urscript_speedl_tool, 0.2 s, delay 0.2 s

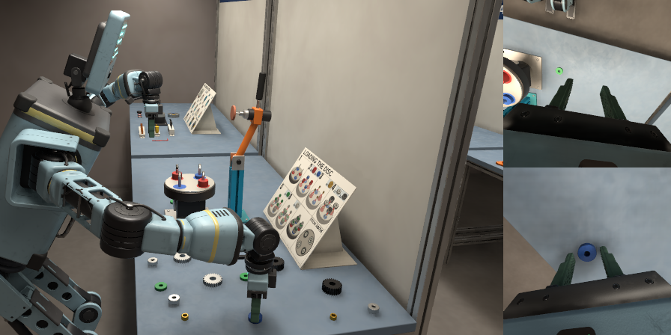R 49 691 927, 0 100 0, 3 0 100, 47. L -375 456 1711, 0 100 0, -27 0 96, 52. Base. Camera 719, 2 32 95, 100 -6 0

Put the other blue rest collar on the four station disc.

speedl(in_tool([0.001, 0.003, 0.018, 0.00, 0.00, 0.00]), a=5) # right
rq_move(146) # right
speedl(in_tool([0.000, 0.000, 0.000, 0.00, 0.00, 0.00]), a=5) # left
rq_move(135) # left
set_base([0.000, 0.000, 0.00])
